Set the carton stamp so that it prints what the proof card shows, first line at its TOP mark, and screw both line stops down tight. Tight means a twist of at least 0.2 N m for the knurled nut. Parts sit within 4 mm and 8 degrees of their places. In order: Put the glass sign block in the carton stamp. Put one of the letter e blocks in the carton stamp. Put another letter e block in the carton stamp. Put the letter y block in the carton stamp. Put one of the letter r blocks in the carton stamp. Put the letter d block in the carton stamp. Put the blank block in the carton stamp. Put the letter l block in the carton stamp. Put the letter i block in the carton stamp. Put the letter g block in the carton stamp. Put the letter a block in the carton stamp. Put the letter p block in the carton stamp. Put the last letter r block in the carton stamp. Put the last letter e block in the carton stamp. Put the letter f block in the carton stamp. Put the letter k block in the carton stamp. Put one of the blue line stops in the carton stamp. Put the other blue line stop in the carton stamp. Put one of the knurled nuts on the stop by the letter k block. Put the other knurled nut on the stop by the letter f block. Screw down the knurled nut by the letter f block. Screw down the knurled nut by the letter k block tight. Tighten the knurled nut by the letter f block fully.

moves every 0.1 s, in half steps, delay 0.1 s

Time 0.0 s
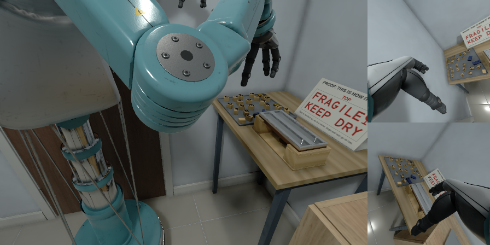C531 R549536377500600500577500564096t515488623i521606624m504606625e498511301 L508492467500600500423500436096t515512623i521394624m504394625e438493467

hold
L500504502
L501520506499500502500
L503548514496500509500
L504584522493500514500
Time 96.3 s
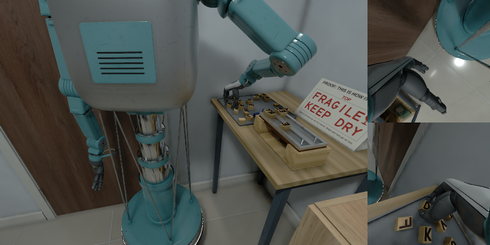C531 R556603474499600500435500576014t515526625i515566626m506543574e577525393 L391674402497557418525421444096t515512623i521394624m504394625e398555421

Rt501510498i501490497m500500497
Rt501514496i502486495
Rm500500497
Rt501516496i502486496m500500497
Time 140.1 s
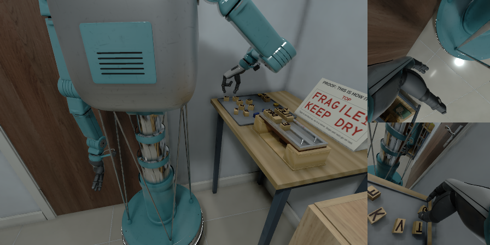C531 R557592492499600499402500519021t515522625i515572626m507544574e579532421 L391674402497557418525421444096t515512623i521394624m504394625e397555420

R491526515
R499516502
R500506500
hold
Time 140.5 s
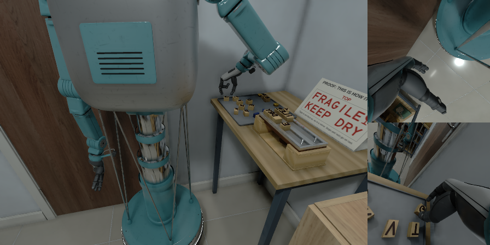C531 R555596495500600500402500521021t515522625i515572626m507544574e575535425 L391674402497557418525421444096t515512623i521394624m504394625e397555420

hold
R500508498
R500516498
R498520499
R500522500
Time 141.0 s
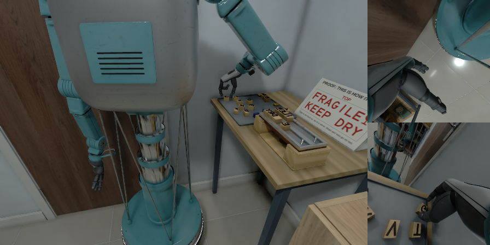C531 R555599495500600500402500521021t515522625i515572626m507544574e575535425 L391674402497557418525421444096t515512623i521394624m504394625e397555420

R500520500
R500514500
R500510500
R500506500
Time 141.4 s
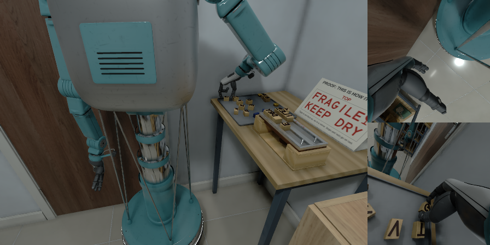C531 R555602495500600500402500521021t515522625i515572626m507544574e573536426 L391674402497557418525421444096t515512623i521394624m504394625e397555420

R500504500
hold
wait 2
Rt500506500i500493500
hold
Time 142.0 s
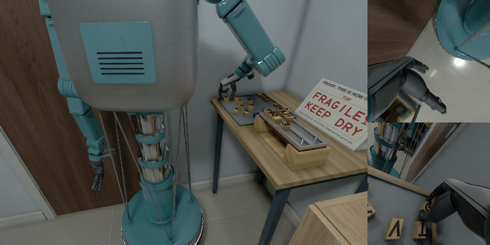C531 R555603495500600500402500521021t515522625i515572626m507544574e573537426 L391674402497557418525421444096t515512623i521394624m504394625e397555420

Ri500493500
Rt500505500i501493500
Rt500503499i501494499
Rt501508498i502490497m500500498
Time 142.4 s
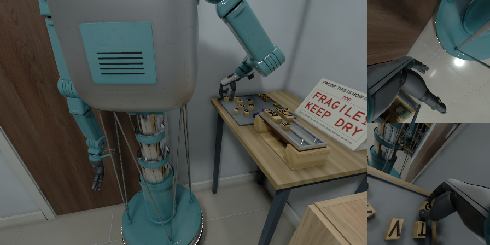C531 R555603495500600500402500521014t515526625i515567626m507544574e573537426 L391674402497557418525421444096t515512623i521394624m504394625e397555420

Rt501514496i502486495m500500497
hold
Rt501516496m500500497
Rt501515496i502487496m500500497
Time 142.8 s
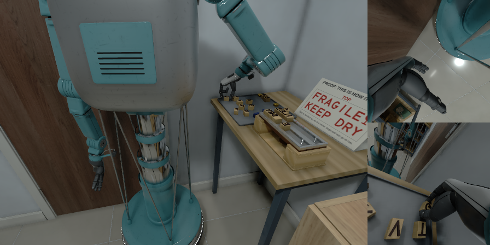C531 R555603495500600500402500521012t515527624i515564625m507544572e573537426 L391674402497557418525421444096t515512623i521394624m504394625e397555420

Rm500500497
hold
Rm500500497
R500488500
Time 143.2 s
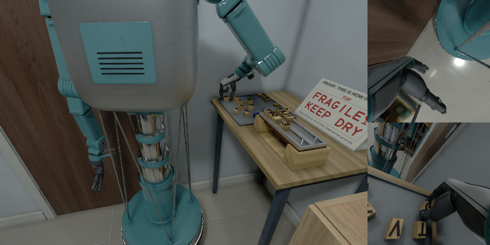C531 R555603495500600500402500521012t515527624i515565625m507544568e573537426 L391674402497557418525421444096t515512623i521394624m504394625e397555420

R500468498
R505450488500498500500m500500497
R513440470500496500500
R523446446500494500500
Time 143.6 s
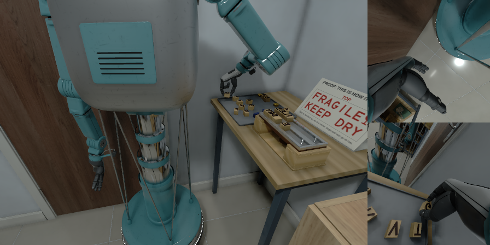C531 R556595493500600500402500520012t515527624i515565625m507544565e576535424 L391674402497557418525421444096t515512623i521394624m504394625e397555420

R531462428500492500500m500501498e527466437
R537472418500490502500
R538474416499488502500
R539474418498488500500
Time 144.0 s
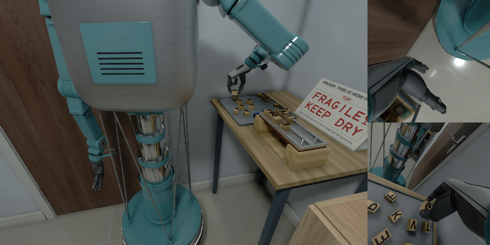C531 R563587478500600501401500514013t515527624i515565625m507545563e582527411 L391674402497557418525421444096t515512623i521394624m504394625e397555420

R539476418498490500500
R539476418498490500500
R541478419500488500500
R541478417500488498500
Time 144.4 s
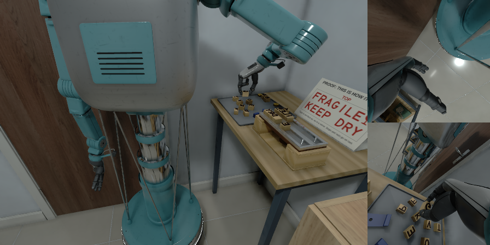C531 R571582460500600500400500506013t515527624i515565625m507545563e584518397 L391674402497557418525421444096t515512623i521394624m504394625e397555420

R538478416498490499500
R538478416498490500500
R539480418498490500500
R538486416498490500500
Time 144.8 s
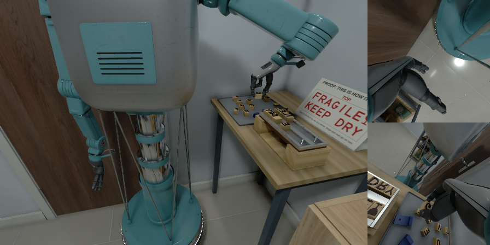C531 R580577442500600501400500498013t515527624i515565625m507545563e581513384 L391674401497557418525421444096t515512623i521394624m504394625e397555420

R538494414498490500500
R538498414500490498500
R536498416500488498500
R539498418498488499500
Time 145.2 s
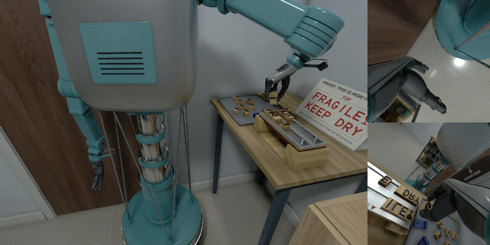C531 R588575424500600501400500491013t515527624i515565625m507545563e576509375 L391674402497557418525421444096t515512623i521394624m504394625e397555420

R540500415498490500500t502514496e480498478
R537500418498490500500
R533500428500492498500
R525506446500494498500
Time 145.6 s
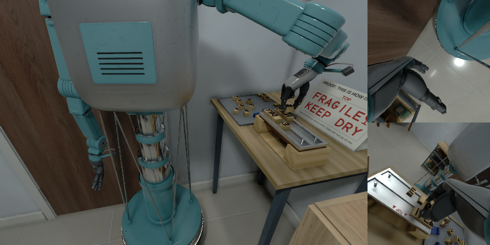C531 R596575407500600501401500483013t516527624i515565625m507545563e572507369 L391674401497557418525421444096t515512623i521394624m504394625e397555420

R513514470498496500500
R506522490
R503524503
R500524506500500498500
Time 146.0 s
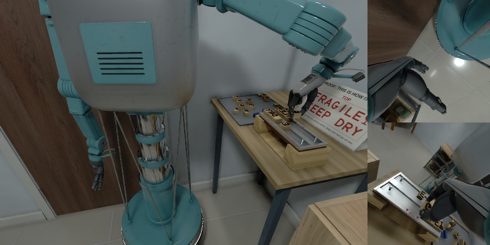C531 R599578401500600500402500481013t516527624i515565625m507545563e571506369 L391674402497557418525421444096t515512623i521394624m504394625e397555420

R499522504
R499516502
R499508502
hold
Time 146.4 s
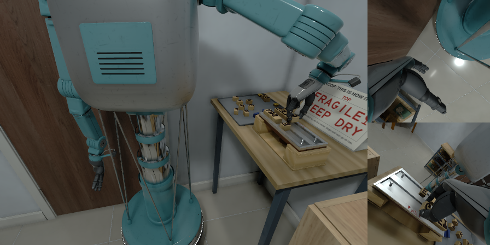C531 R598582402500600500402500481013t516527624i515565625m507545563e572508370 L391674402497557418525421444096t515512623i521394624m504394625e397555420

hold
hold
R500500502500498500500
R500502502500496500500
R500504502500496500500
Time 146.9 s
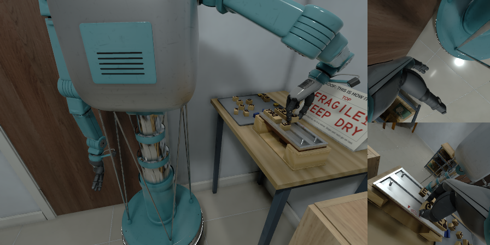C531 R598582402500600500402500480013t516527624i515565625m507545563e572508370 L391674402497557418525421444096t515512623i521394624m504394625e397555420

R500508500
R500510500
R500508500
R500506500
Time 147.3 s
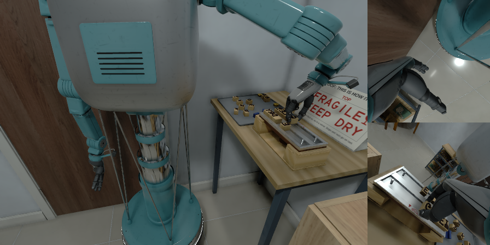C531 R598584402500600500402500479013t516527624i515565625m507545563e572509371 L391674402497557418525421444096t515512623i521394624m504394625e397555420

R500504502
R499502504
R500500506
hold
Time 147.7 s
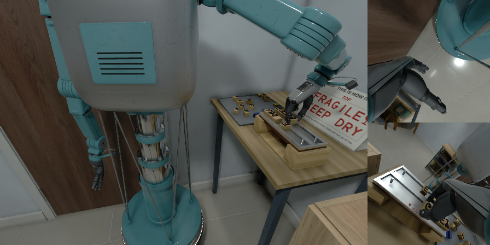C531 R598585403500600500402500479013t516527624i515565625m507545563e572510371 L391674402497557418525421444096t515512623i521394624m504394625e397555420

hold
hold
Rt501511498i501490498
Rt500504499i500496499
Rt500499500i500501500
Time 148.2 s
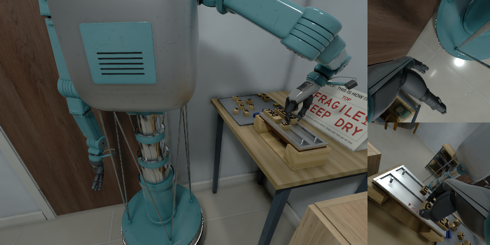C531 R598584403500600500402500479013t516527624i515565626m507545563e572510372 L391674401497557418525421444096t515512623i521394624m504394625e397555420

Rt500498500i500501500
Rt500498500i500502500
Rt500498500i500502500
Rt500495500i501506500m500499502
Rt499494500i500507500m500499506
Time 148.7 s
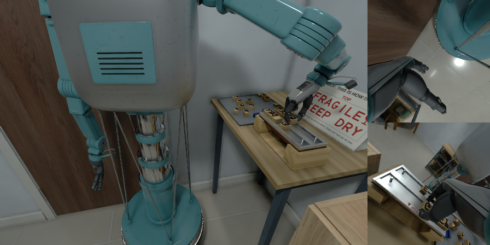C531 R598584403500600500402500479017t516525624i515568626m507545563e572510372 L391674402497557418525421444096t515512623i521394624m504394625e397555420

Rm500498507
Rm499499507
Rm499500506
hold
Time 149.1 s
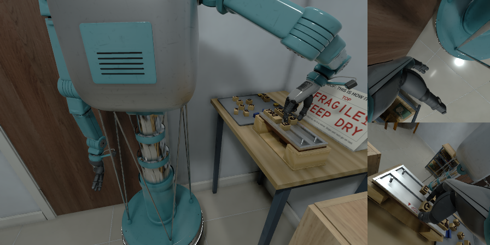C531 R598584403500600500402500479024t515519624i515574626m507543569e572510372 L391674402497557418525421444096t515512623i521394624m504394625e397555420

Rm500501503
hold
Rm500500501
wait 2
R500492500
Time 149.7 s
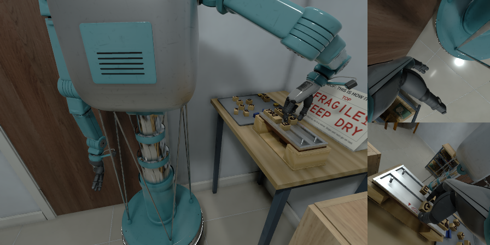C531 R598584403500600500402500479025t515519624i515575626m506544574e572510372 L391674402497557418525421444096t515512623i521394624m504394625e397555420

R500482500
R500472498
R500468500
R501466504500504500500
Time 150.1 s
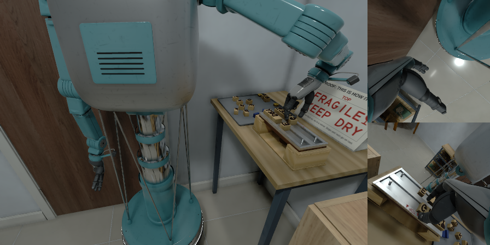C531 R598580403501600500402501479025t515519624i515575626m506543574e572508370 L391674402497557418525421444096t515512623i521394624m504394625e397555420

R502470510500512500500
R507482519500522500500
R511494528500532502500
R515500533500536502500
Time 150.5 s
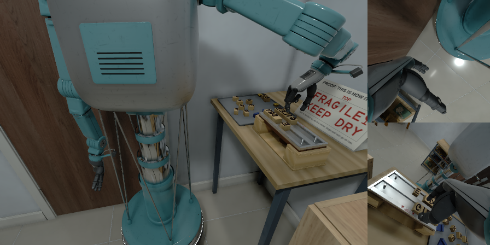C531 R599575406501600500401501490025t515519624i515575626m506543574e572507370 L391674401497557418525421444096t515512623i521394624m504394625e397555420

R515502533500536500500
R515502533500536500500
R514502531500536500500
R514502531500536500500
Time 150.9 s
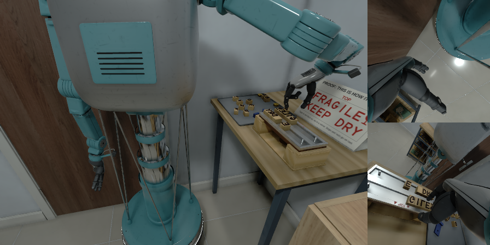C531 R602575413500600500401500517025t515519624i515575626m506543574e573510373 L391674402497557418525421444096t515512623i521394624m504394625e397555420

R514502531500536500500
R515502533502536500500
R515502533502536500500
R515500533500536500500
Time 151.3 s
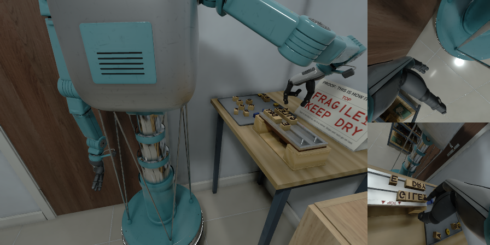C531 R606576420500600500410500543025t515519624i515575626m506543574e573514375 L391674402497557418525421444096t515512623i521394624m504394625e397555420

R515500533500536500500
R515500533500536500500
R515502533500536500500
R515502533500536498500
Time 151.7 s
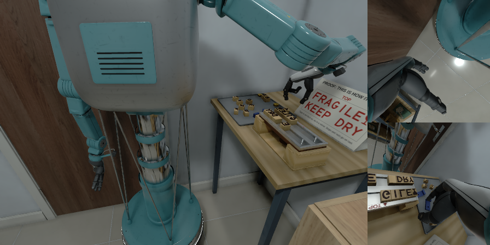C531 R609576427499600500424500565025t515519624i515575626m506543574e572517377 L391674402497557418525421444096t515512623i521394624m504394625e397555420

R515502533501536498500
R513500534502536500500
R513500534500536500500
R515502533500536500500
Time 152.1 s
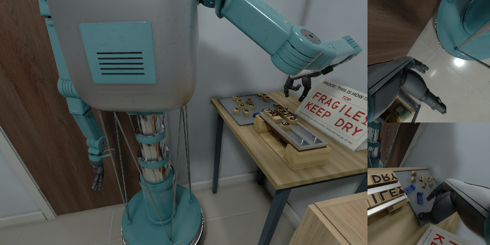C531 R612576435500600500444500583025t515519624i515575626m506543574e571520378 L391674402497557418525421444096t515512623i521394624m504394625e397555420

R515502533502536500500
R515502533502538500500e494508501
R515500533500536500500
R514502531500536500500
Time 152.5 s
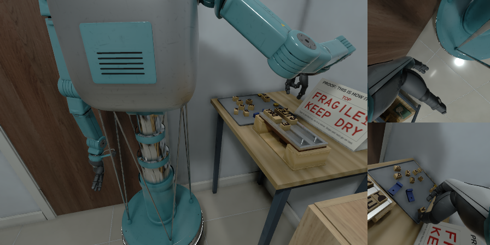C531 R615576442500600500469500595025t515519624i515575626m506543574e570522378 L391674401497557418525421444096t515512623i521394624m504394625e397555420

R514502531500536500500
R514500531500536500500
R513500534501536498500
R513502534501536498500
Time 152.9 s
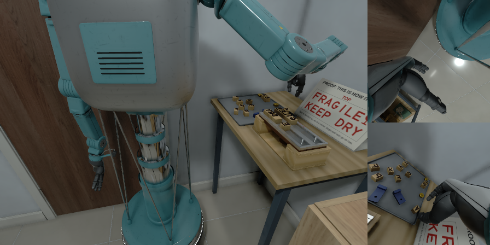C531 R618577449499600500495500600025t515519624i515575626m506543574e569524379 L391674402497557418525421444096t515512623i521394624m504394625e397555420

R512508532500534500500
R511534526500528500500
R507560519500522500500
R502574510
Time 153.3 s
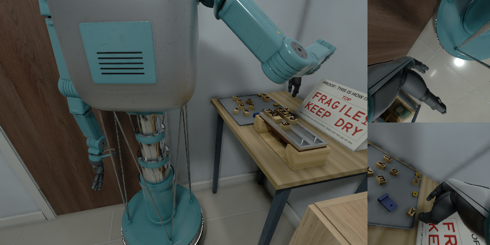C531 R621582455500600500518500598025t515519624i515575626m506543574e568527382 L391674402497557418525421444096t515512623i521394624m504394625e397555420

R499570502
R498556500
R500538500
R500520500
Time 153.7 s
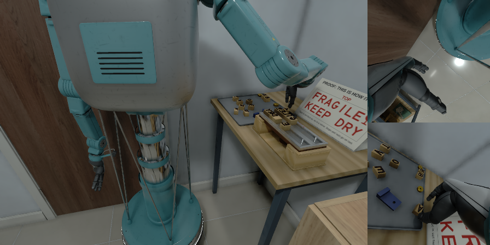C531 R621595456499600500521500598025t515519624i515575626m506543574e565532386 L391674402497557418525421444096t515512623i521394624m504394625e397555420

hold
hold
hold
R500506498
R500514498
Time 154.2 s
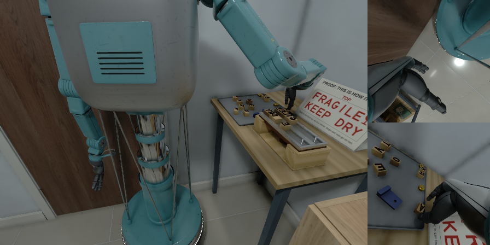C531 R621597456500600500521500598025t515519624i515575626m506543574e565533387 L391674402497557418525421444096t515512623i521394624m504394625e397555420

R500520500
R502522500
R502520500
R500514500
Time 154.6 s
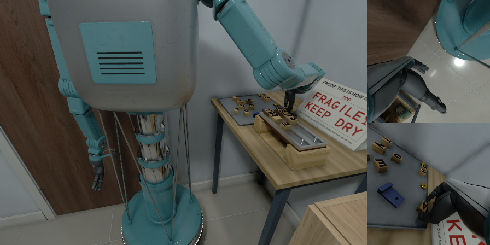C531 R621601455499600500521500598025t515519624i515575626m506543574e565534388 L391674402497557418525421444096t515512623i521394624m504394625e397555420

R500510502
hold
hold
hold
